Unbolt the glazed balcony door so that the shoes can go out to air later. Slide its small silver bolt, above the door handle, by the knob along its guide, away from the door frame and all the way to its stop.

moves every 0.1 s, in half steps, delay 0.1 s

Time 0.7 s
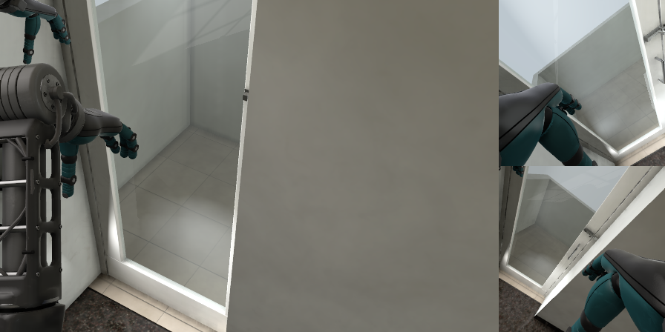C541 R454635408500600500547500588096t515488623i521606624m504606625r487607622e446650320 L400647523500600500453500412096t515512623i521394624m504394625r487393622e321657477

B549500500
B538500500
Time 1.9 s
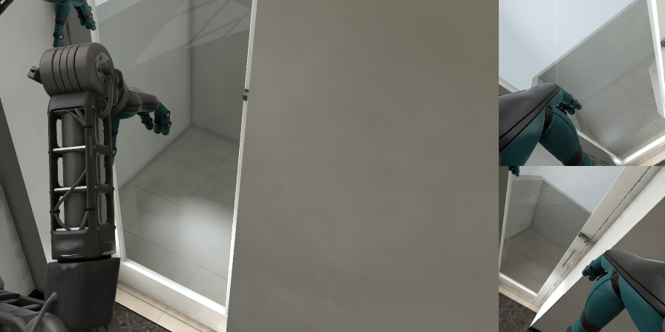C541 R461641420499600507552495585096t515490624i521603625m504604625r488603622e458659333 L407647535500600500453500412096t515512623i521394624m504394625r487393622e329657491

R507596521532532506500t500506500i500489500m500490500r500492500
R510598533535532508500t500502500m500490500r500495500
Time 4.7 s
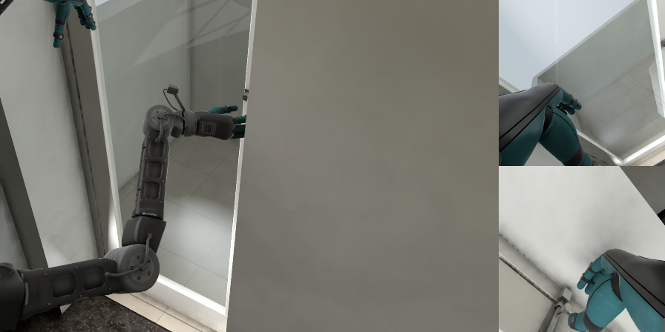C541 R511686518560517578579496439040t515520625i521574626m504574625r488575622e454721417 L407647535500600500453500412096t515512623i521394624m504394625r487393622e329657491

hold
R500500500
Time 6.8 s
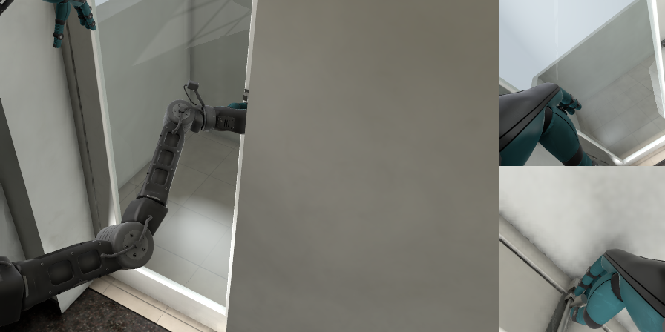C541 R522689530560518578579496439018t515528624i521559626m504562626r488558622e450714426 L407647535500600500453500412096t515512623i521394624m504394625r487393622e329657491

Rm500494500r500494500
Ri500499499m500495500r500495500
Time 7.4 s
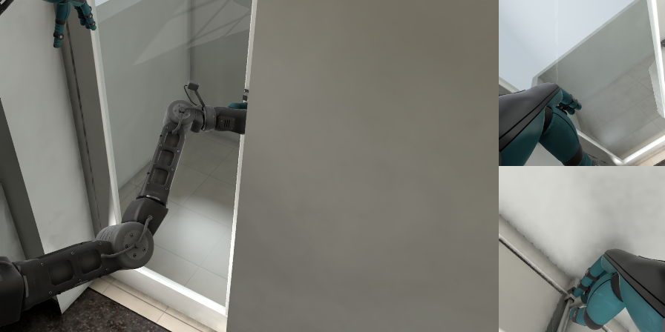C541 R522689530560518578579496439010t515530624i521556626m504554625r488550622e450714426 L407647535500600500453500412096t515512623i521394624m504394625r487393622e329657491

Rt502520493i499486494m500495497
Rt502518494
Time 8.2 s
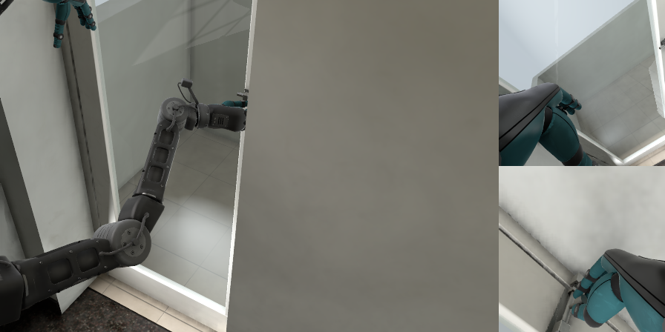C541 R517689532561517578579496439006t515533623i521555626m504553625r488547622e448713428 L407647535500600500453500412096t515512623i521394624m504394625r487393622e329657491

R477500514500500500500
R481502513
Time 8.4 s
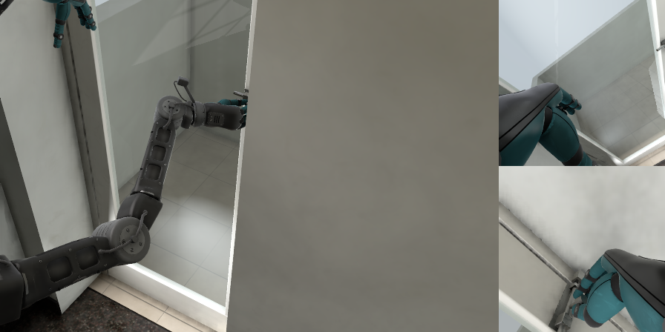C541 R515689534561517577579496439006t515534623i521556626m504553625r488547622e447713429 L407647535500600500453500412096t515512623i521394624m504394625r487393622e329657491

R488502511
hold
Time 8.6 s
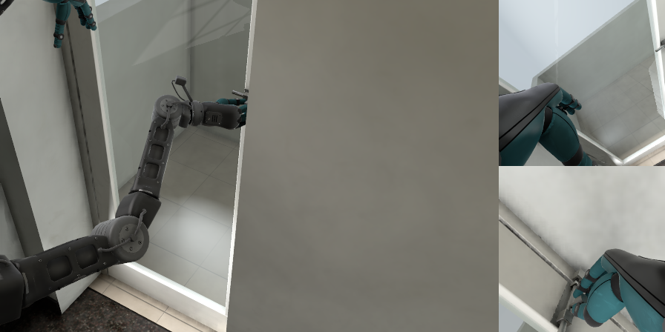C541 R514689534561517577579496438006t515535623i521557627m504554625r488547622e447713430 L407647535500600500453500412096t515512623i521394624m504394625r487393622e329657491

hold
Rt502514495i498483493
Rt501507498i499492497m500497498
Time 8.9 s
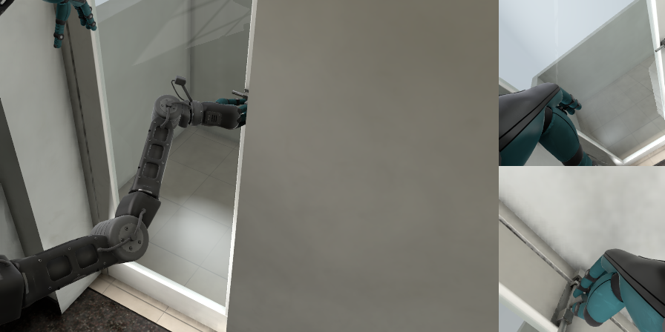C541 R514689534561517577579496438006t515535623i521557627m504554625r488547622e447713430 L407647535500600500453500412096t515512623i521394624m504394625r487393622e329657491

Rt500499500i501500500m500500499
R491502506t500497500i501502500m500502500r500503500
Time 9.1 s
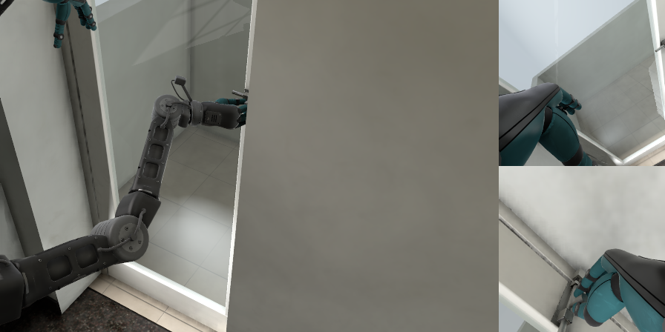C541 R514689534561517577579496439008t515536623i522561627m503556626r488547622e447713430 L407647535500600500453500412096t515512623i521394624m504394625r487393622e329657491

Rt500494500i500502499m500503499r500505500
Rt500488501i500514499m500514500r499519501
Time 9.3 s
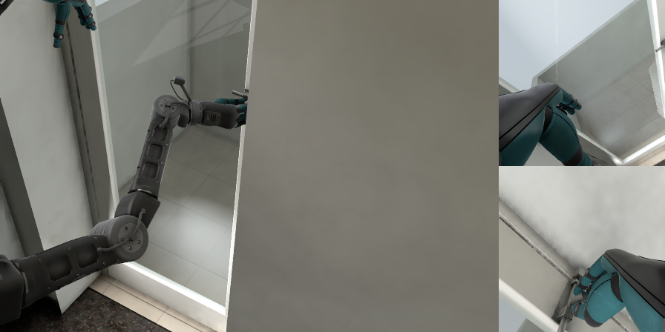C541 R513689535561517578579496439015t515532623i522564627m503559626r488551622e447713430 L407647535500600500453500412096t515512623i521394624m504394625r487393622e329657491

Rt500477501i499519497m500521499r499528501
Rt500482501i499523496m501521498r501523500
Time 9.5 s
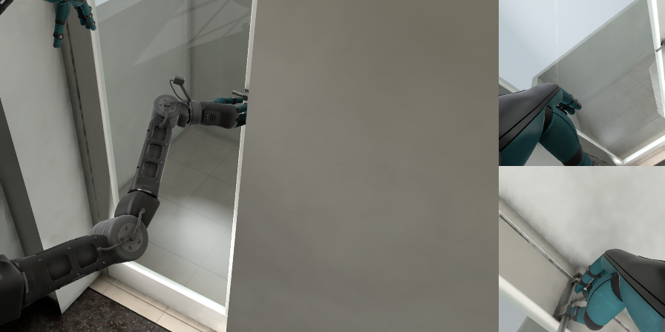C541 R513689535560517578579496439034t515523624i522573626m503570626r487565623e446713430 L407647535500600500453500412096t515512623i521394624m504394625r487393622e329657491

Rt500490500i499510498m501514499r501511499
Rt500498500i499501500m501505500r501508499
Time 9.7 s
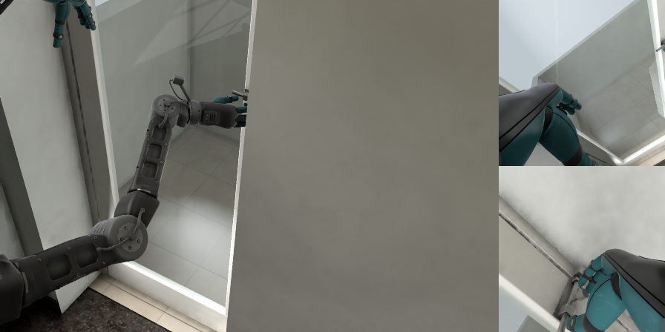C541 R513689535560517578579496439055t515513624i521585624m504581624r488576622e446713430 L407647535500600500453500412096t515512623i521394624m504394625r487393622e329657491

R502498500
Ri500497501m500499501
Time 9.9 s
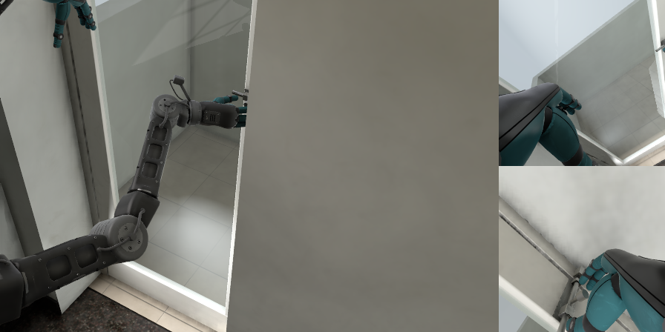C541 R513689535560517578579496439055t515513624i521582625m504582625r488580622e446713430 L407647535500600500453500412096t515512623i521394624m504394625r487393622e329657491

hold
hold
R500500498
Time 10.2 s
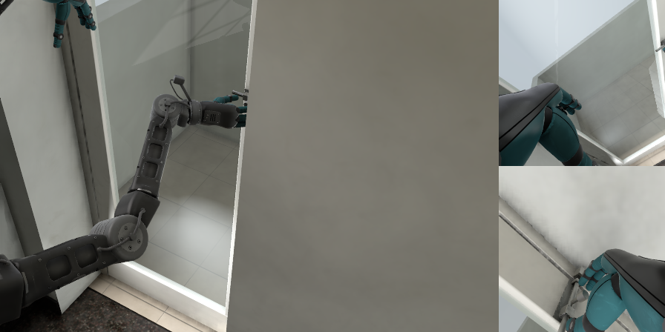C541 R513689535560517578579496439054t515513624i521581625m504582625r488582622e446713430 L407647535500600500453500412096t515512623i521394624m504394625r487393622e329657491

R492498492
R482496484
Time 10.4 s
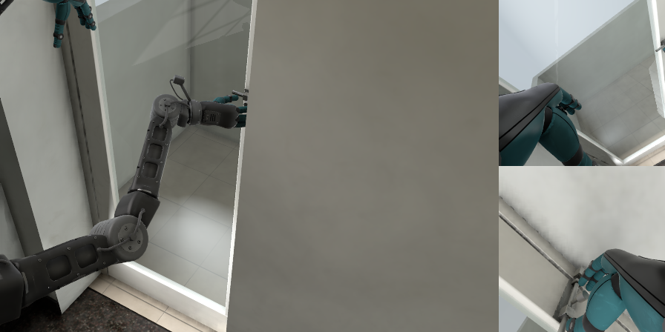C541 R513689534560517578579496439054t515513624i521581625m504582625r488582622e447714430 L407647535500600500453500412096t515512623i521394624m504394625r487393622e329657491

R467492467
R452486448
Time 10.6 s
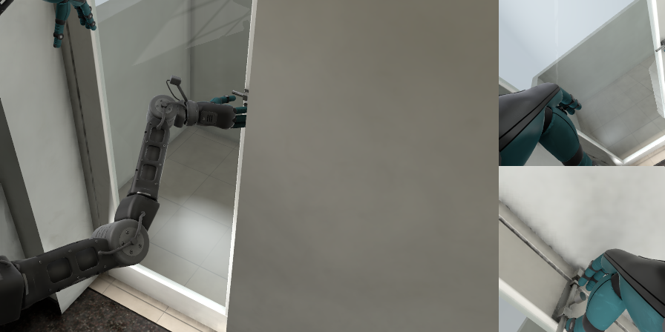C541 R509688531560517578579497439054t515513624i521581625m504582625r488582622e448717427 L407647535500600500453500412096t515512623i521394624m504394625r487393622e329657491

R442484432e523538453
R438484425e522536449
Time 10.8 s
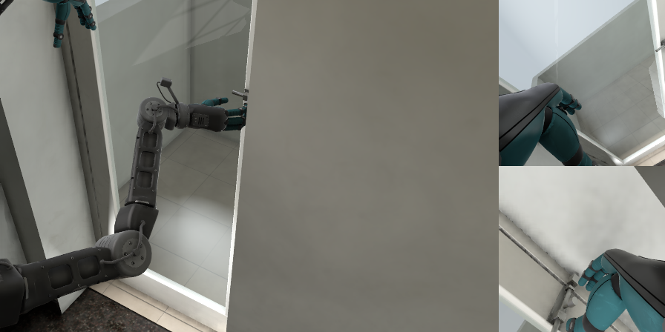C541 R503686524560517578579496439054t515513624i521581625m504582625r488582622e450721422 L407647535500600500453500412096t515512623i521394624m504394625r487393622e329657491

R439484429e516530457
R446486439e510522467
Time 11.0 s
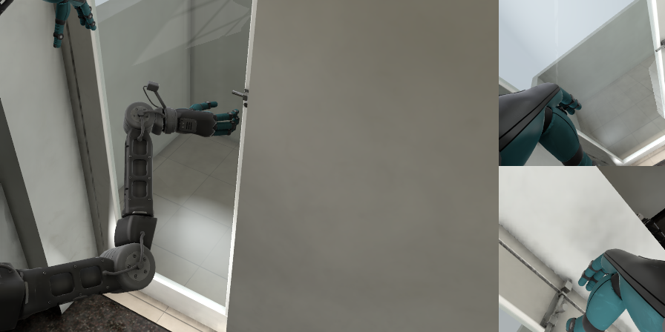C541 R494684514560517578579496439054t515513624i521581625m504582625r488582622e452724417 L407647535500600500453500412096t515512623i521394624m504394625r487393622e329657491

R464492462e505514480
R486498485e502506493
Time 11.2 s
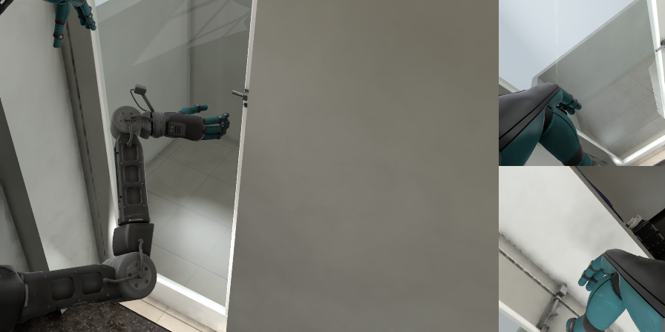C541 R492683511560517578579496439054t515513624i521581625m504582625r488582622e453726414 L407647535500600500453500412096t515512623i521394624m504394625r487393622e329657491

hold
R500498500
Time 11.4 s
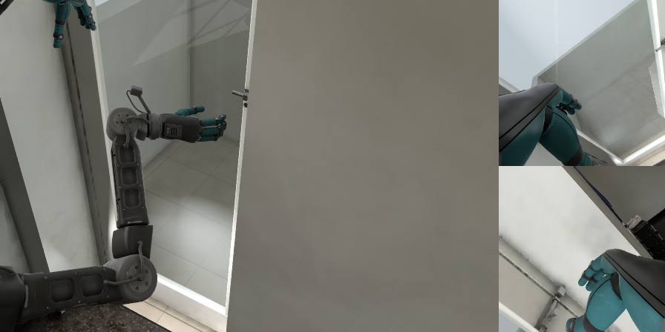C541 R491683511560517578579496439054t515513624i521581625m504582625r488582622e453726414 L407647535500600500453500412096t515512623i521394624m504394625r487393622e329657491

hold
hold
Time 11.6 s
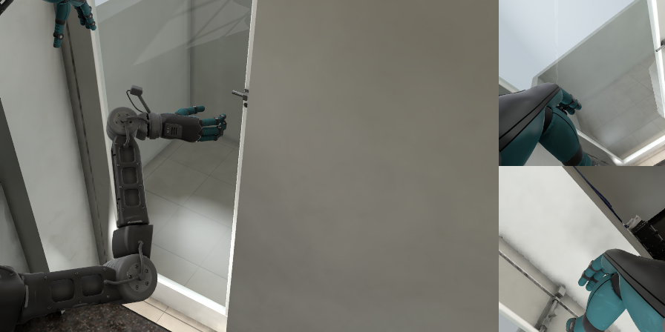C541 R491683511560517578579496439054t515513624i521581625m504582625r488582622e453726414 L407647535500600500453500412096t515512623i521394624m504394625r487393622e329657491

hold
hold
